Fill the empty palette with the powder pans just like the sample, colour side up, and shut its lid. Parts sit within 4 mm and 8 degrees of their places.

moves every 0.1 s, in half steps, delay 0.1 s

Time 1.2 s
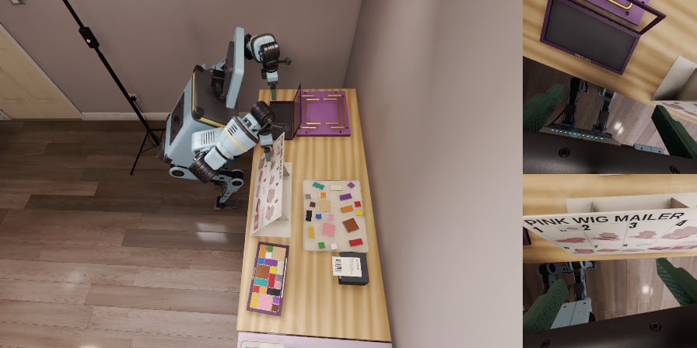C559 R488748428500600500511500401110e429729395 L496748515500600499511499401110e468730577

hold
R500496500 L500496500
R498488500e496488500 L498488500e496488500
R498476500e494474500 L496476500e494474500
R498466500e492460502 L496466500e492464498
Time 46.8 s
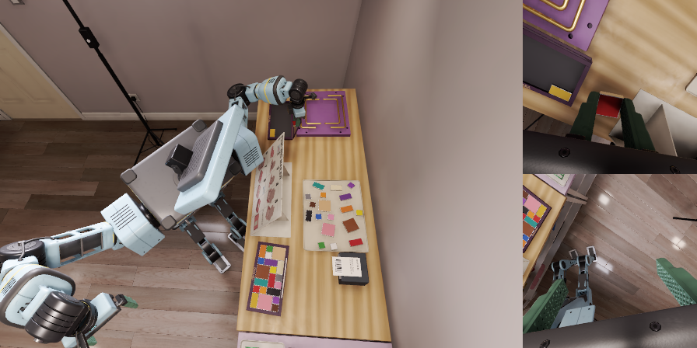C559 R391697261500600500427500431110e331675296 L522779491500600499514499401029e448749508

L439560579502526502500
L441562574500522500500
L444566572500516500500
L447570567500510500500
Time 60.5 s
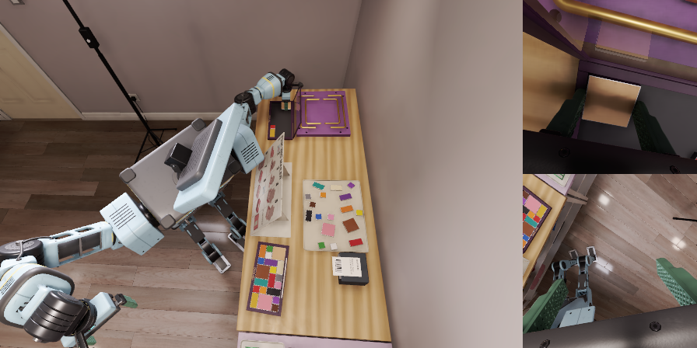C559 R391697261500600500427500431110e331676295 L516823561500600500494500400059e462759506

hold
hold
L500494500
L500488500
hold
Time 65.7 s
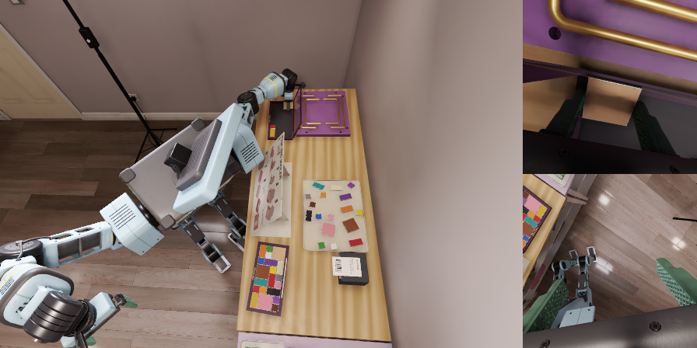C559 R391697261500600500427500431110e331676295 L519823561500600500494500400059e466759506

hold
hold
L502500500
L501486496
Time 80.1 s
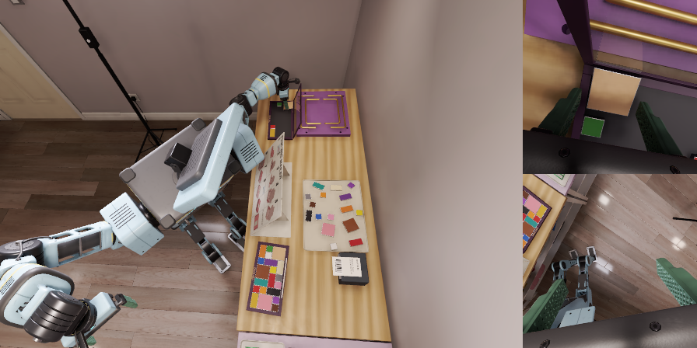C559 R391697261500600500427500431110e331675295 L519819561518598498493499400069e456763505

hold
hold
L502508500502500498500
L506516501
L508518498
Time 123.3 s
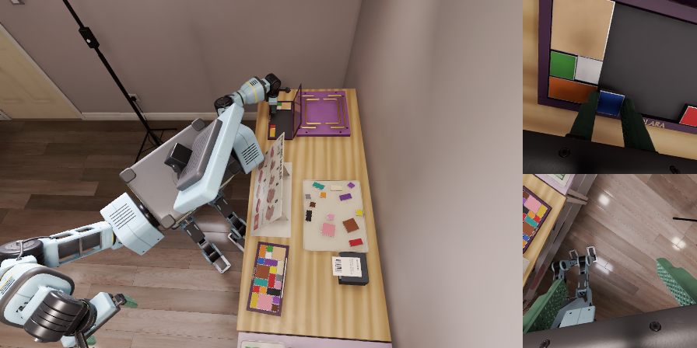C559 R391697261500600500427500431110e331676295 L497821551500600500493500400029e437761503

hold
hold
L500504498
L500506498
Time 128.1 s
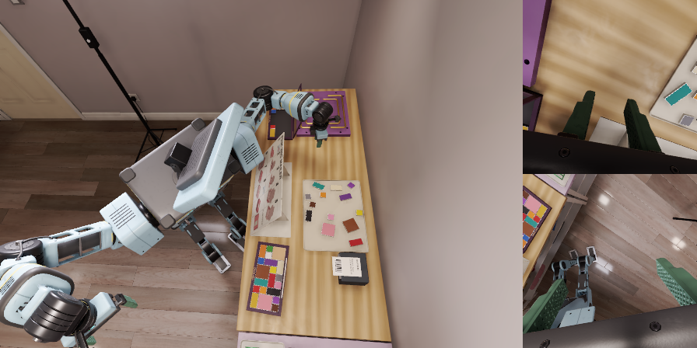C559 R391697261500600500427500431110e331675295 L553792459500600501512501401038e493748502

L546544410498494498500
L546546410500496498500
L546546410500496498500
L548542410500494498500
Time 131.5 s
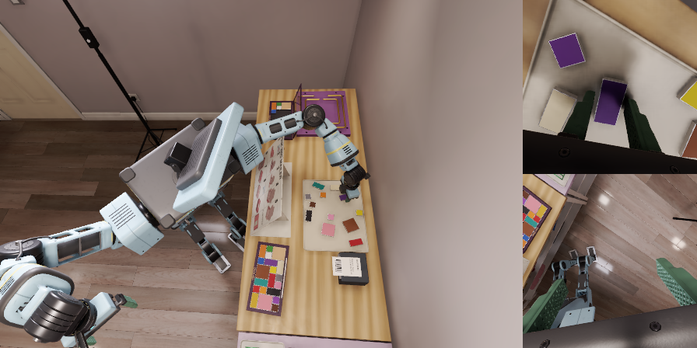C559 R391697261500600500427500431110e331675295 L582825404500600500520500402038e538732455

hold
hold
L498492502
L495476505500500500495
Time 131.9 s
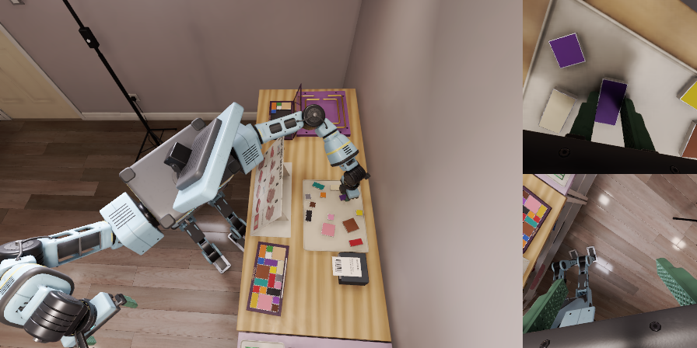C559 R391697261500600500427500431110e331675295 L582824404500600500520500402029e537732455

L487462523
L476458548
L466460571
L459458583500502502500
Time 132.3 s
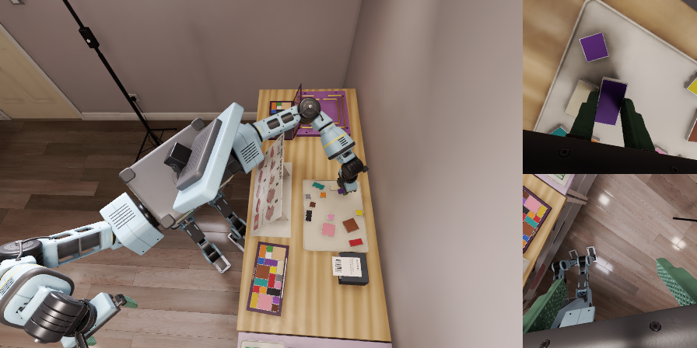C559 R391697261500600500427500431110e331675295 L577816413501600500520500402029e531733469

L456458588500504502500
L457458591500506500500
L457458593500506500500e418560575
L457456591500504502500e421552560
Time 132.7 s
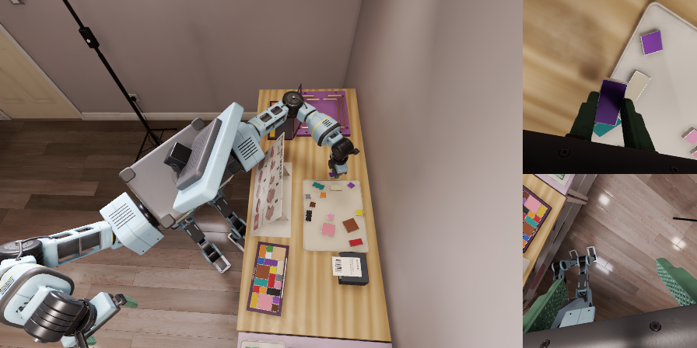C559 R391697261500600500427500431110e331675295 L568806433501600499517499401029e514746489

L455456592502504502500e423544550
L452454588502506502500
L448454591502508502500
L448458591500506502500e424504537
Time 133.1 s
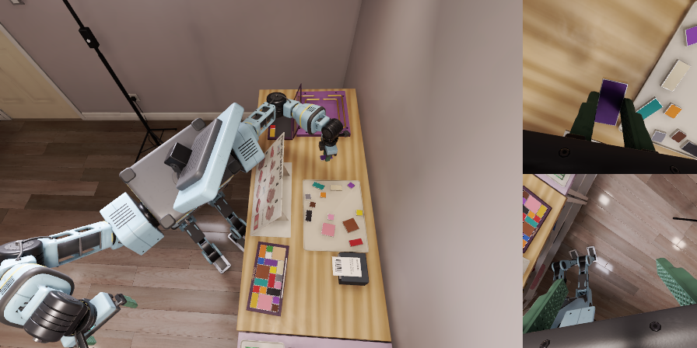C559 R391697261500600500427500431110e331675295 L557796452501600499513499401029e497755498

L448462591500506502500e423474540
L450460589502508502500e422476536
L451462586502508500500e427490524
L451464584500506500500e425480523
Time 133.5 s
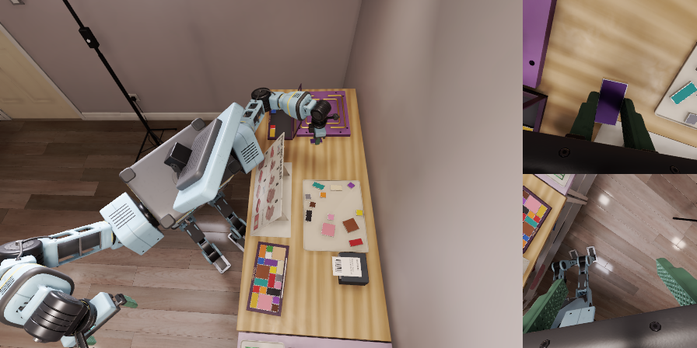C559 R391697261500600500427500431110e331675295 L546788471500600500508500400029e480752505

L449466585500506502500e425474521
L446470588500506502500
L443474586500506500500
L439482587500506500500
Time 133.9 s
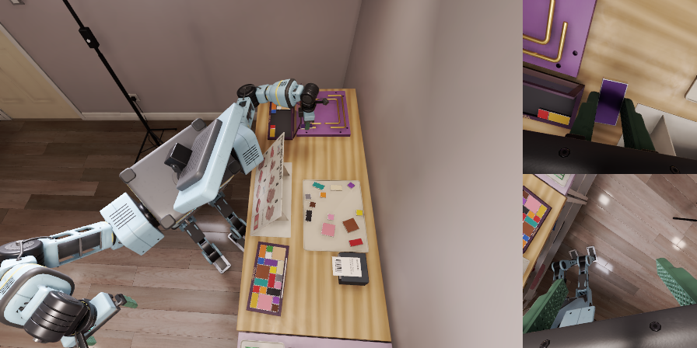C559 R391697261500600500427500431110e331676295 L535782490500600499503499400029e463750508

L437492587502506502500
L440504589502506502500
L444518590500504500500
L450534591500504500500
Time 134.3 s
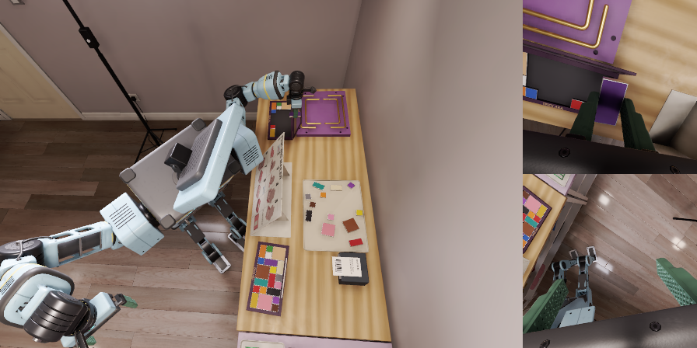C559 R391697261500600500427500431110e331676295 L522782509500600500499500400029e448750508

L458548587500506500500
L461558582
L466566577502504500500
L472570576502504500500
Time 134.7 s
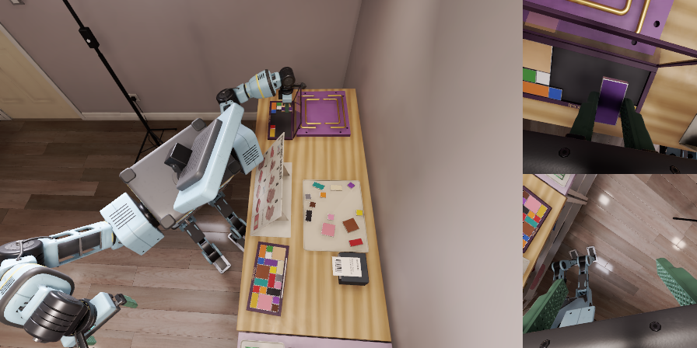C559 R391697261500600500427500431110e331676295 L513794527500600499495499400029e440754506

L477574575
L483578573
L488576566e518528496
L492572557e523534495
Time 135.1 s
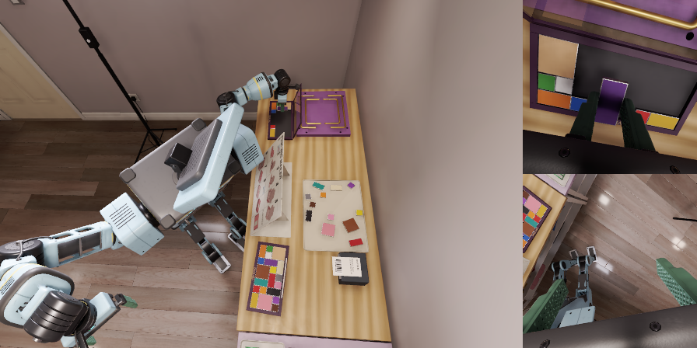C559 R391697261500600500427500431110e331675295 L509811543500600499494499400029e442759505

L495560544
L498544529
L501526516
hold
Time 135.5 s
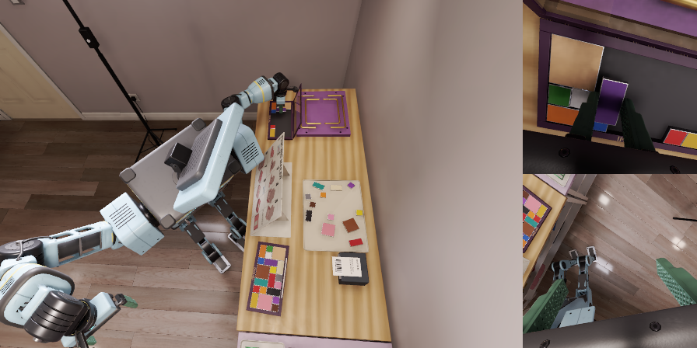C559 R391697261500600500427500431110e331675295 L508821550500600500494500400029e446763504

hold
L502500500
hold
hold
L500504498500502500500
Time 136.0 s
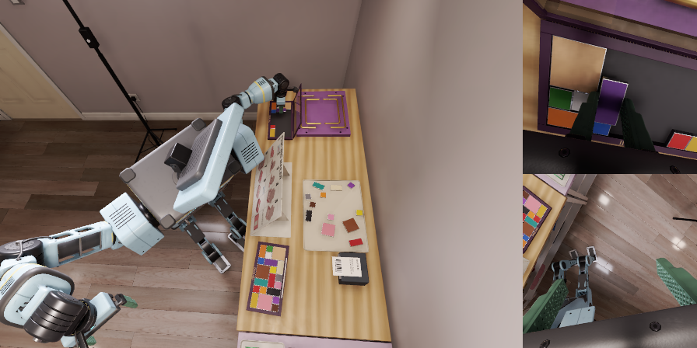C559 R391697261500600500427500431110e331675295 L508821550500600500494500400029e446763504

L500508498
L500510500
L500508500
L500504500
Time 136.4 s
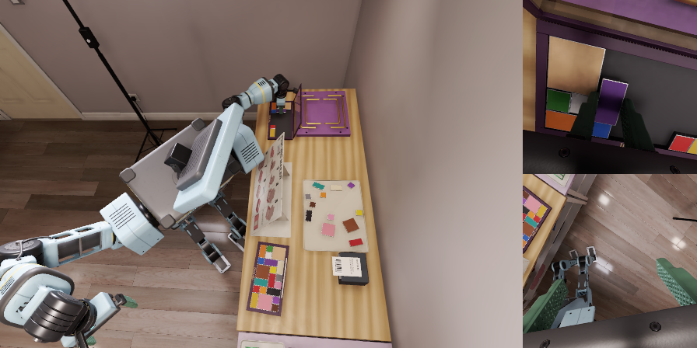C559 R391697261500600500427500431110e331675295 L508823550500600500494500400029e446764504

L498502502
L495502507
L493500508
hold
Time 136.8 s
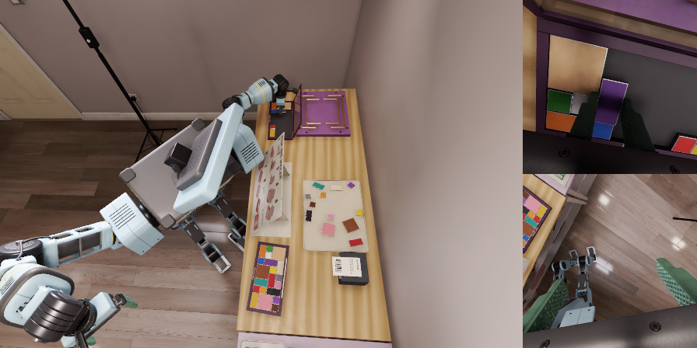C559 R391697261500600500427500431110e331675295 L507823551500600500493500400029e446764504

hold
L498500500
hold
L498500500500500500540
hold
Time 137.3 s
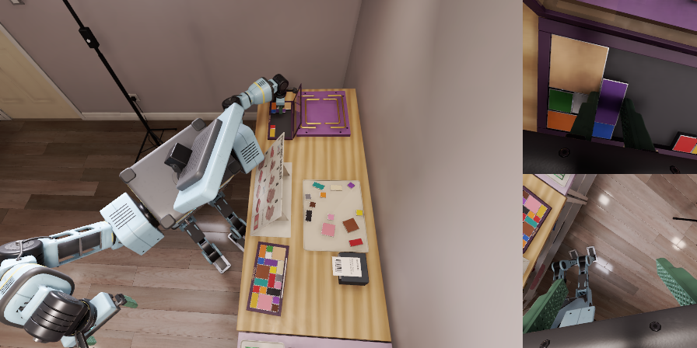C559 R391697261500600500427500431110e331675295 L507823551500600500493500400032e446764504

hold
hold
hold
hold
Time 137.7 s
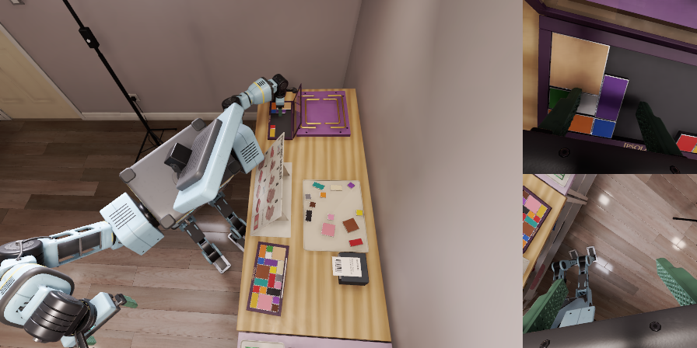C559 R391697261500600500427500431110e331675295 L507823551500600500493500400069e446764504

L501490496
L504474491
L509458474
L516446449
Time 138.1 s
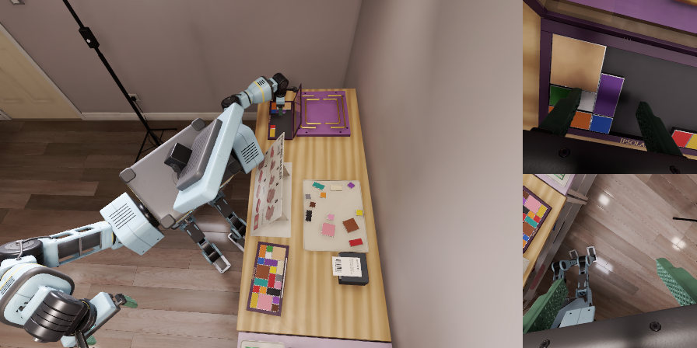C559 R391697261500600500427500431110e331675295 L508818548500600500493500400069e444762504

L522440432
L526436425
L529436418
L528440414498496500500
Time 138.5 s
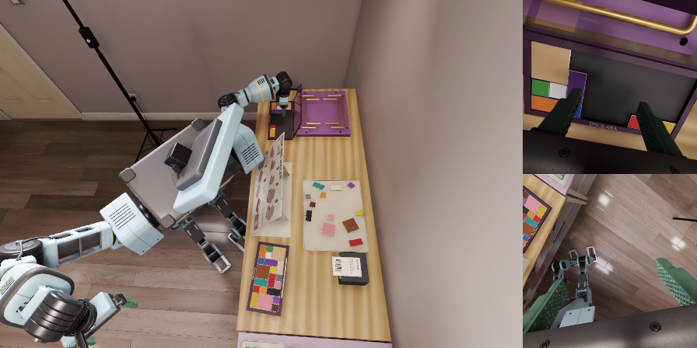C559 R391697261500600500427500431110e331675295 L513804532500600500493500400069e442759505

L529442410498494500500
L530440412500494500500e514476509
L530444414500494500500e521462514
L532448413498494500500
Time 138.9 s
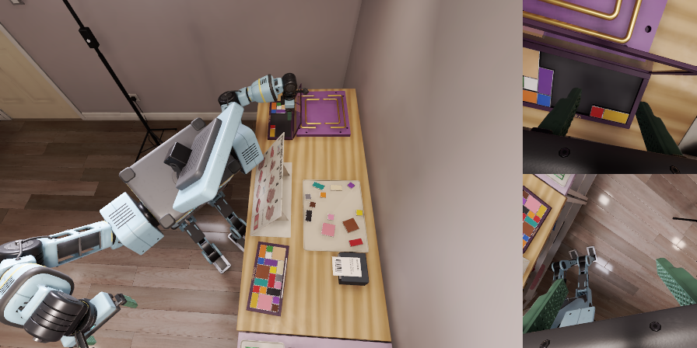C559 R391697261500600500427500431110e331675295 L519792514500600501498501400069e444754506

L537454408498494500500
L541458405498494500500
L544466402498494500500
L548474399498492500500
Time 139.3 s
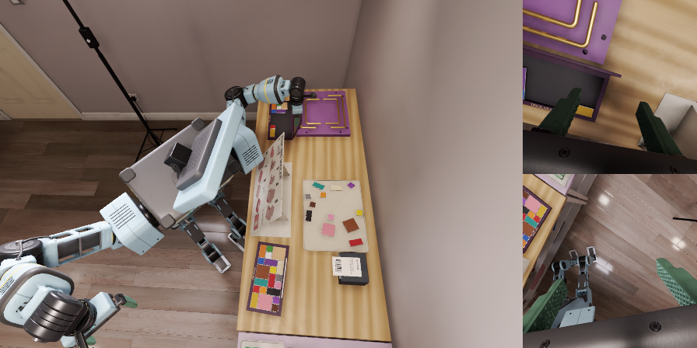C559 R391697261500600500427500431110e331675295 L528783493500600500503500400069e456751508

L549484399498492500500
L552494401500492500500
L552502401500492500500
L552512403498492500500
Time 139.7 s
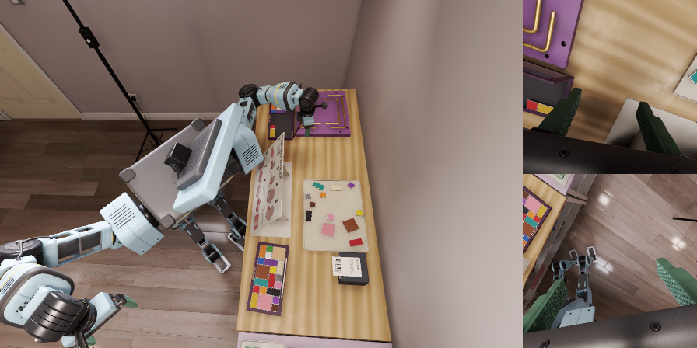C559 R391697261500600500427500431110e331675295 L539781472500600501509501400069e475749507

L551520405498492500500
L546526404500492500500
L544528402500492498500
L544530402500492498500
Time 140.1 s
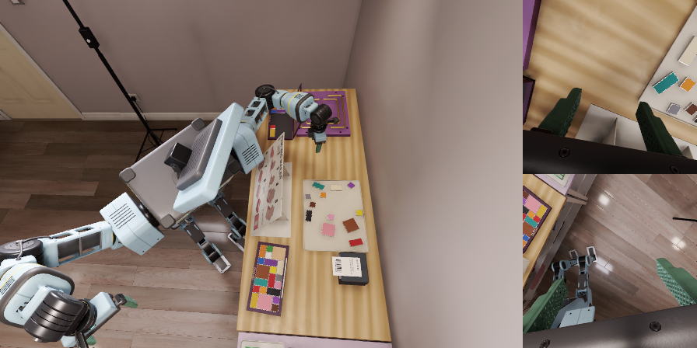C559 R391697261500600500427500431110e331675295 L549786451499600500515501401069e494746502

L544532402498492498500
L544536402498494498500
L543536405500494500500
L543534409500492500500
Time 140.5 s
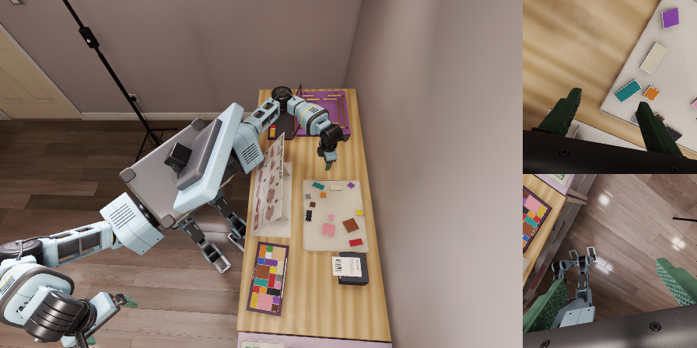C559 R391697261500600500427500431110e331675295 L558794430499600501520501402069e512742491

L543534409498492498500
L541536409498494498500
L541538405500494498500
L542538403500494500500
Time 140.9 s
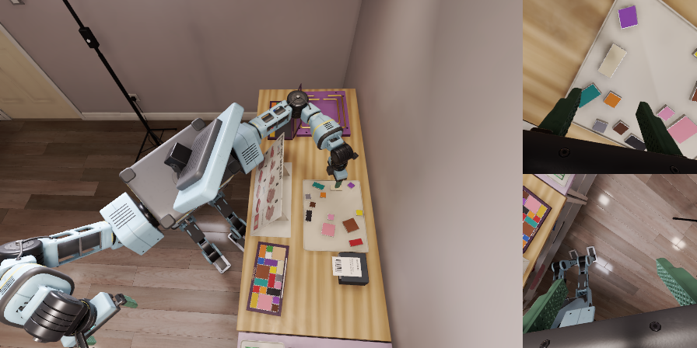C559 R391697261500600500427500431110e331675295 L567801410500600500526500403069e527735474

L542538401498494500500
L538538402498494498500e551474395
L534538402500494498500e541478391
L531536401500494498500e533488388
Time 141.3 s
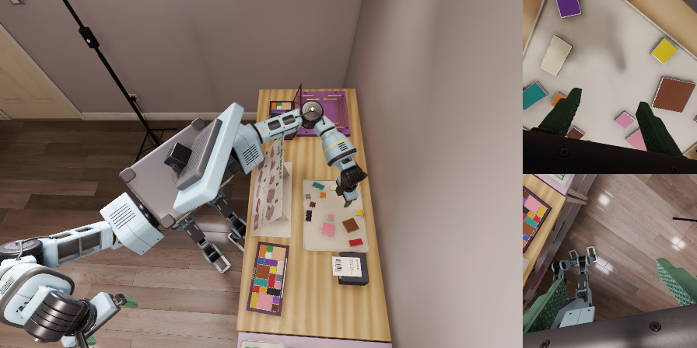C559 R391697261500600500427500431110e331675295 L575810388500600500530500405069e539730451

L526540406e525496388
L525536417498498498500e515500400
L520532434e509508418
L513530456e503508440
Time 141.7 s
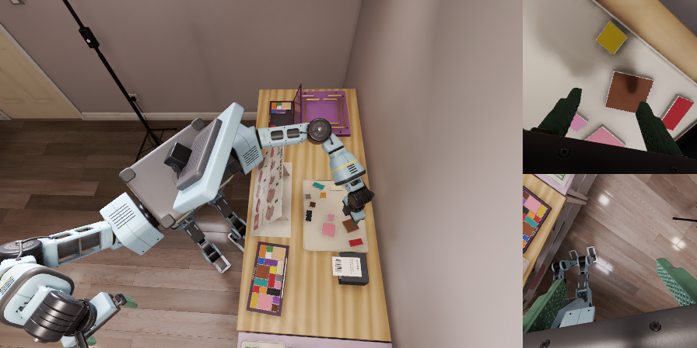C559 R391697261500600500427500431110e331675295 L580818370500600500532500405069e542730429

L509520476e500502463
hold
L502502500500500500500
hold
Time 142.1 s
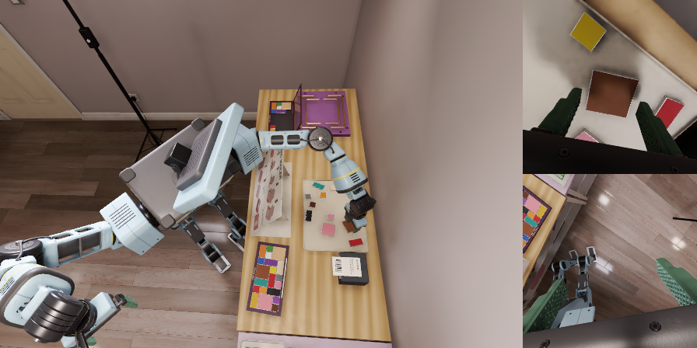C559 R391697261500600500427500431110e331675295 L582820367500600500532500405069e543731424

hold
L500510500
L502518500
L502518500
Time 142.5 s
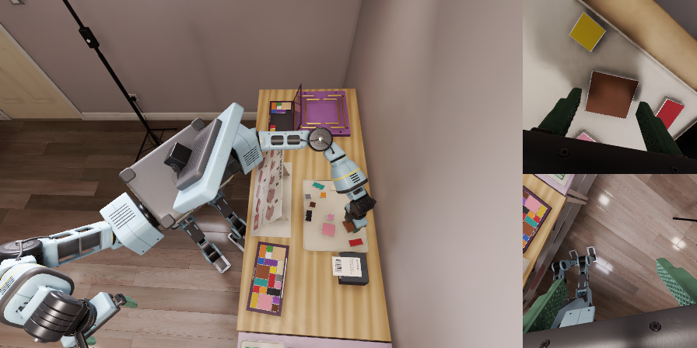C559 R391697261500600500427500431110e331675295 L582822367500600500532500405069e543732424

L502514500
L502508502
L502504502
L500502500
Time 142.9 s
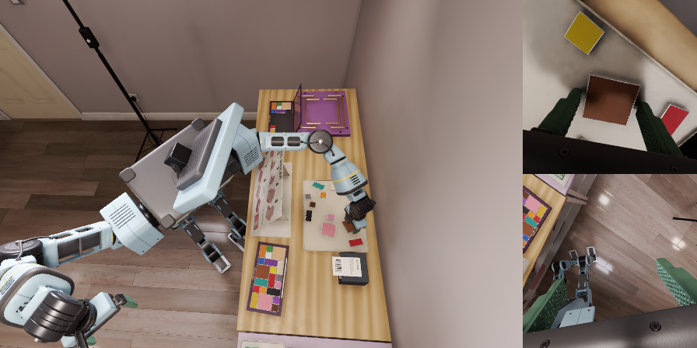C559 R391697261500600500427500431110e331675295 L582824367500600500532500405069e543733423

hold
hold
hold
L500500502500500500486
hold
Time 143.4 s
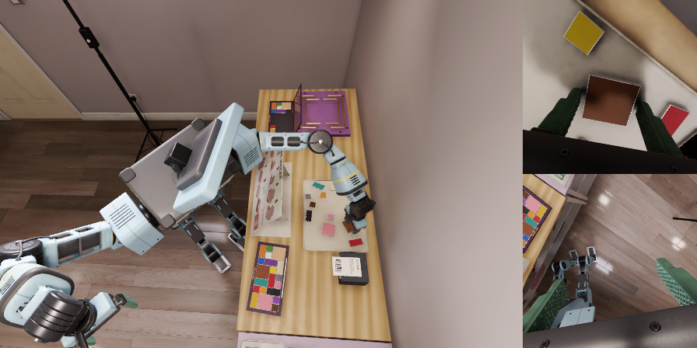C559 R391697261500600500427500431110e331675295 L582824367500600500532500405060e543733423

L500500500
hold
L500490502
L499474504500500500495
L491462523
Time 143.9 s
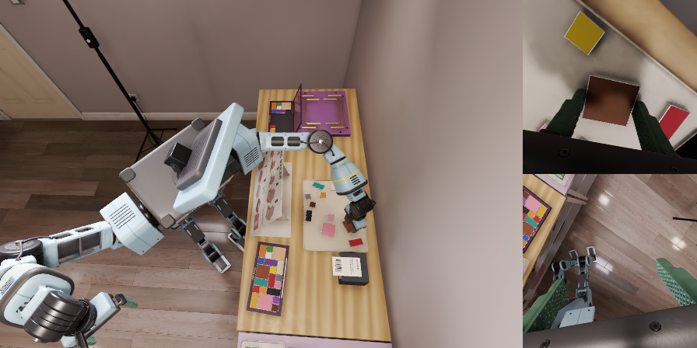C559 R391697261500600500427500431110e331675295 L582823367500600500532500405059e543732424

L481460551
L475464581500502500500
L472472598500504502500
L470478607500506502500
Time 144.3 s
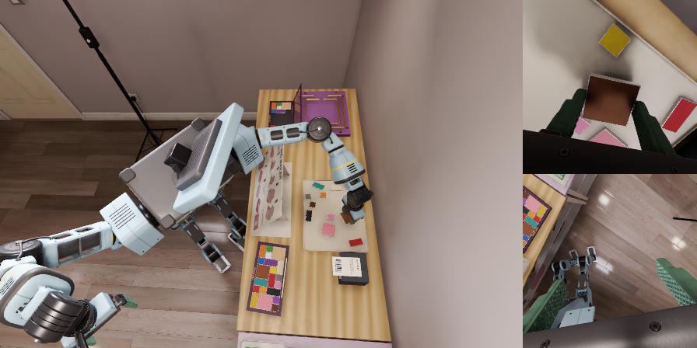C559 R391697261500600500427500431110e331675295 L578815380501600500531499405059e540726443

L469480609500506502500
L468480607500506500500
L468482605502506500500
L470482605502506502500
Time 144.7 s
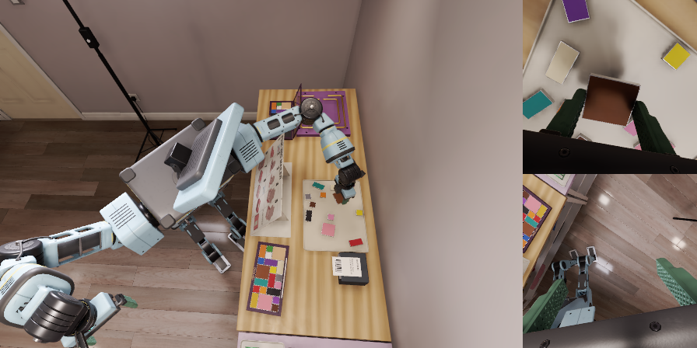C559 R391697261500600500427500431110e331675295 L571810403501600499527499404059e531731469

L471478603502508502500
L471474603500508500500e425572586
L470472605500508500500e420568573
L470468607502506502500
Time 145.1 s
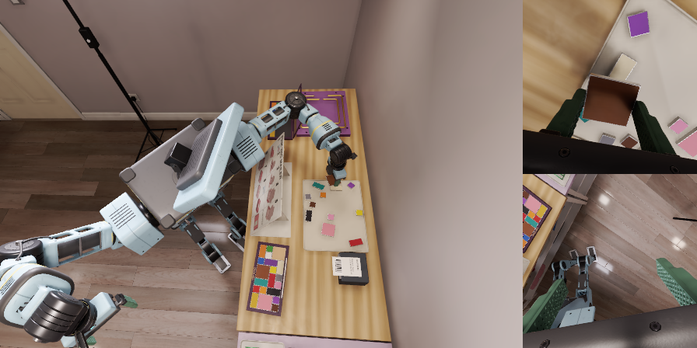C559 R391697261500600500427500431110e331675295 L565805425500600499521499402059e514746488

L469464601502508502500
L467462599502508502500
L467462599502508502500e430532534
L462458596502508502500e429502538
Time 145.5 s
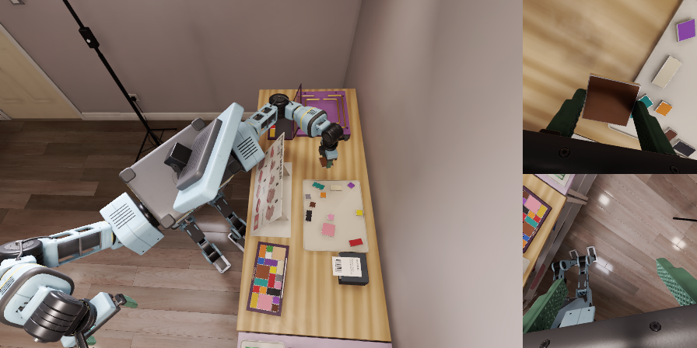C559 R391697261500600500427500431110e331675295 L558798447500600499516499401059e498757497

L456452596502508502500e424472543
L452448590502508500500e425460539
L451448586500508500500e425474531
L447454583500508502500e426478525
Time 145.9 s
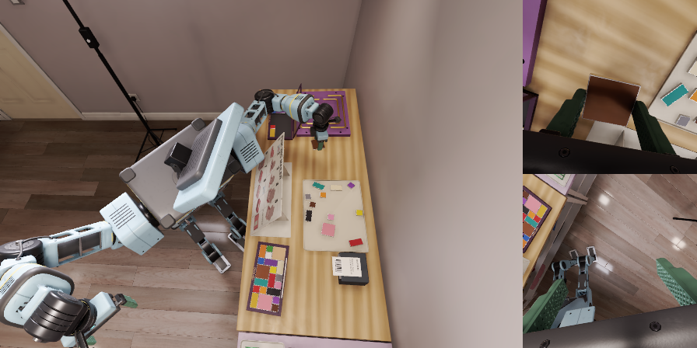C559 R391697261500600500427500431110e331675295 L548788467501600500510500400059e481752505

L440462583500508502500e419472524
L434470582502508502500e415480515
L428478583502508500500e412500509
Re498498500 L428490583500508500500e408506502
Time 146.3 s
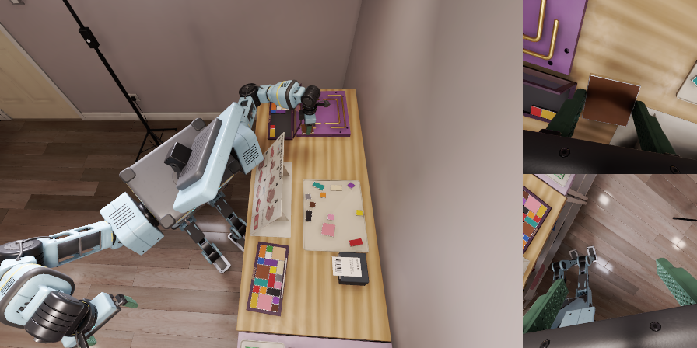C559 R391698261500600500427500431110e331675295 L535780484500600500504500400059e463749509

L431504587500508500500
L431520587500506502500
L434532584500506500500
L438546581500506500500
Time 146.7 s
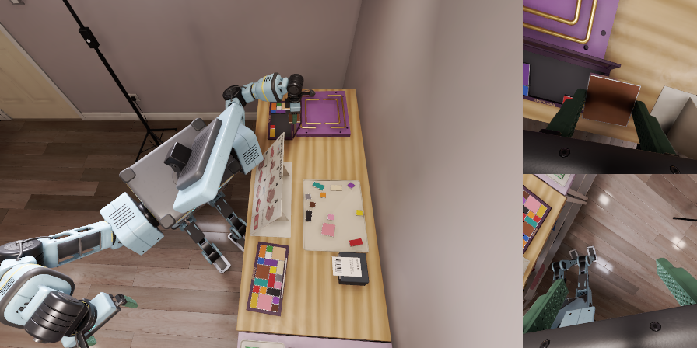C559 R391697261500600500427500431110e331675295 L519782503500600500498500400059e444751507

L444552580502506500500
L450560579502504502500
L459568575500504502500
L464574571
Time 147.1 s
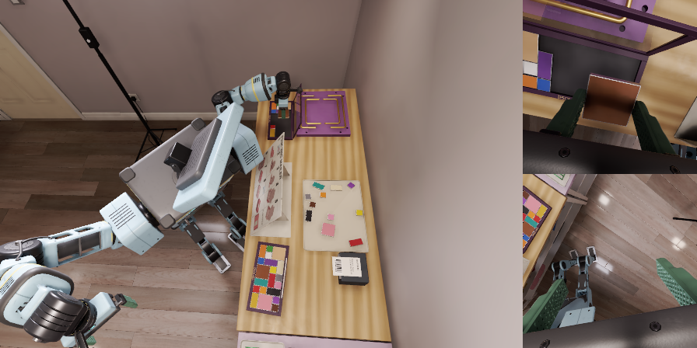C559 R391697261500600500427500431110e331675295 L508794520500600500494500400059e433755503

L468578568
L473578563
L479576556
L487564542
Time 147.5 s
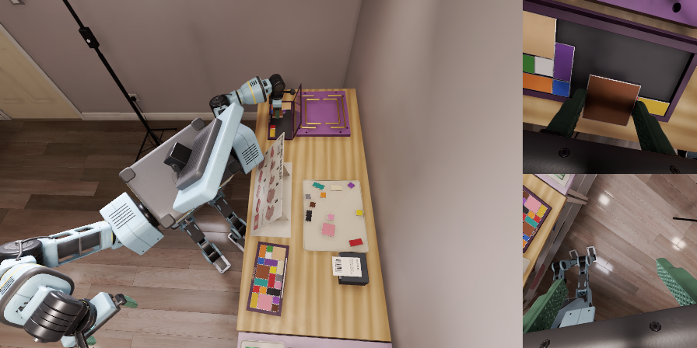C559 R391697261500600500427500431110e331675295 L501811534499600499494499400059e432760501

L495548526
L501528512
L501512504502500500500
L500502500
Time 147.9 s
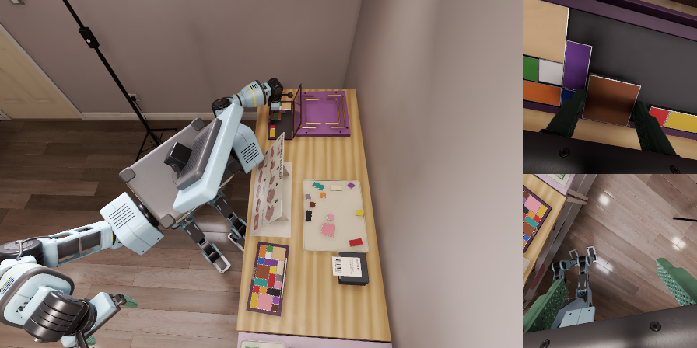C559 R391697261500600500427500431110e331675295 L500820539499600500494500400059e433763501

hold
hold
L502502500
L502508500
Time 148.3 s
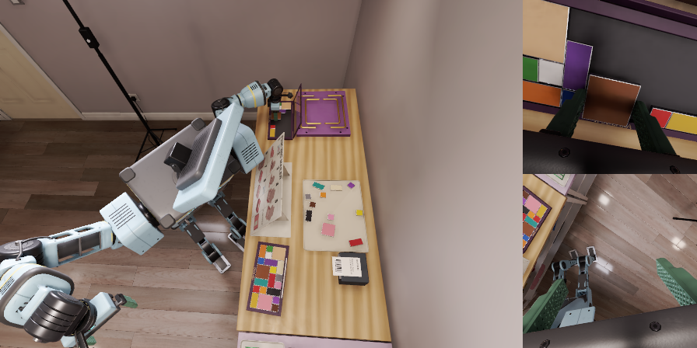C559 R391697261500600500427500431110e331675295 L500820539500600500494500400059e433763501

L502512500
L502512500
L500508500
L498504500
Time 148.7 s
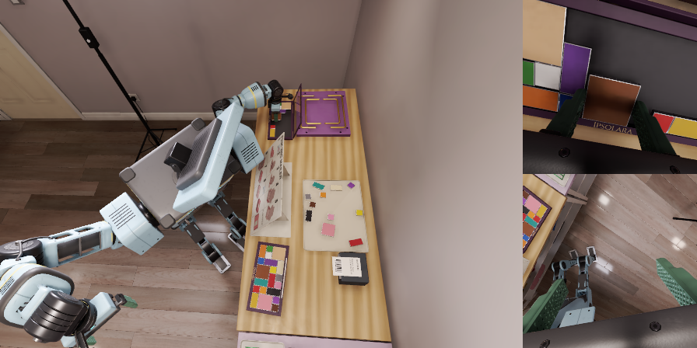C559 R391697261500600500427500431110e331675295 L500823539500600500494500400059e433764500

L497502503
L495500505
L495500505
hold
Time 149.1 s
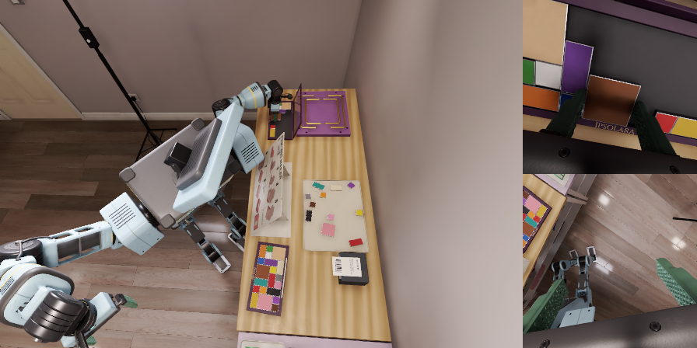C559 R391697261500600500427500431110e331675295 L499823540500600500494500400059e433764500

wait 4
L500500500500500500514
L500500500500500500506
hold
hold
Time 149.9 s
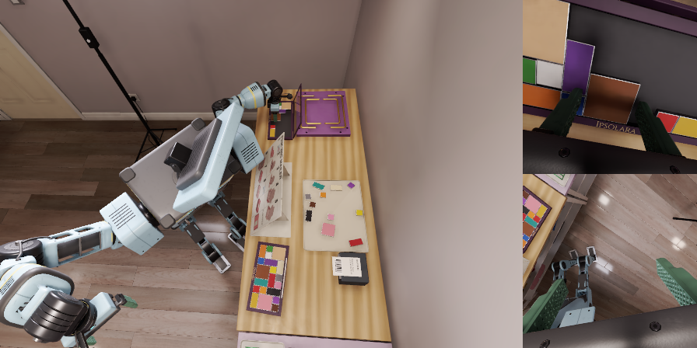C559 R391697261500600500427500431110e331675295 L499823540500600500494500400065e433764500

L502490498
L505474493
L512456479
L520442461
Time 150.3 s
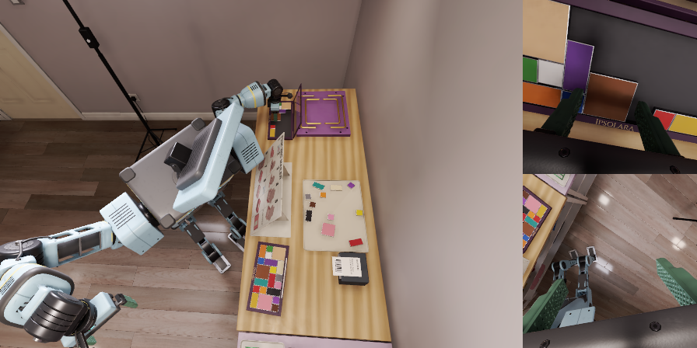C559 R391697261500600500427500431110e331675295 L500819539500600500494500400065e433762501

L527434445
L535430435e508488507
L540432430
L543436427
